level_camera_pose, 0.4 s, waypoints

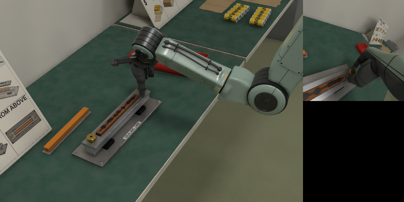R -62 814 1140, 1 100 0, -13 0 99, 9, tips 20 36 149, 21 77 150, 8 52 86, -13 48 76. Camera 1737, -2 61 79, 100 4 0
R484704535501600500487500599009t500500500i500500500m500500500r500500500

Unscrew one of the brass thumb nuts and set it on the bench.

R484703535500600500473500596000t501514496i502486496m500500494r500501496
